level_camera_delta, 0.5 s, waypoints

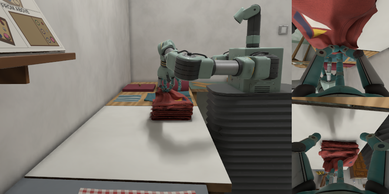R 143 246 1485, -1 95 -32, 85 -16 -50, 110, tips 0 -63 147, 55 32 147, -54 31 146. L 101 221 1321, 0 89 45, -83 25 -49, 3, tips 0 7 148, 9 -6 148, -8 -7 148. Base. Camera 368, 0 20 98, 100 2 0

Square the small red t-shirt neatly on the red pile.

R501503507494500500499t500500500i500500500m499500500 L494511522483500500498t500486493i484510490m517512489 B500500500
